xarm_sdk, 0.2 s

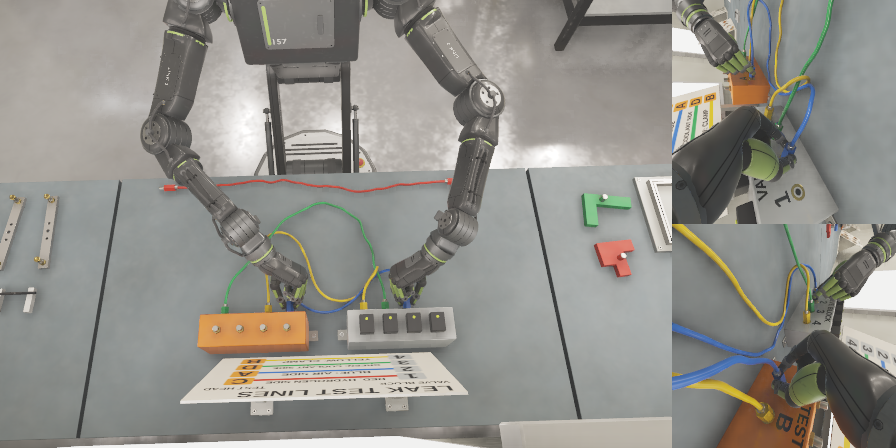R 672 -43 57, 70 -7 -71, 1 100 -8, 3, tips 16 34 124, 17 59 125, 7 45 62, -10 43 56, -22 42 51. L 674 226 57, 63 5 -78, 2 100 8, 2, tips 17 -35 124, 16 -60 125, 7 -45 63, -10 -43 56, -22 -42 51. Base. Camera 937 59 1140, -39 1 -92, 4 100 -1
right.set_servo_cartesian([671.6, -43.1, 57.1, -173.3, 44.4, -176.1])
right.set_gripper_position(29)
right.move_thumb(16.5, 33.7, 123.6)
right.move_index(16.8, 59.0, 125.3)
right.move_middle(6.5, 44.9, 62.2)
right.move_ring(-10.0, 42.8, 55.8)
right.move_little(-21.8, 41.5, 50.7)
left.set_servo_cartesian([674.3, 226.1, 56.7, 173.9, 38.7, 174.9])
left.set_gripper_position(22)
left.move_thumb(17.0, -35.2, 123.7)
left.move_index(15.5, -60.3, 125.4)
left.move_middle(6.8, -45.0, 62.7)
left.move_ring(-9.7, -43.2, 55.5)
left.move_little(-22.1, -42.0, 50.7)
base.move(0.0, 0.0, 0.0)

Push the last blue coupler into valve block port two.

right.set_servo_cartesian([679.7, -44.6, 57.1, -173.2, 44.5, -176.2])
right.set_gripper_position(0)
right.move_thumb(19.5, 68.9, 105.7)
right.move_index(22.8, 25.5, 106.7)
right.move_middle(6.5, 44.5, 63.0)
right.move_ring(-10.3, 42.4, 55.8)
right.move_little(-21.4, 41.5, 50.7)
left.set_servo_cartesian([683.8, 228.8, 57.8, 173.8, 39.0, 175.1])
left.set_gripper_position(0)
left.move_thumb(20.6, -70.5, 105.3)
left.move_index(22.5, -25.6, 107.0)
left.move_middle(6.7, -45.1, 62.9)
left.move_ring(-9.9, -42.8, 55.7)
left.move_little(-21.6, -41.5, 50.8)
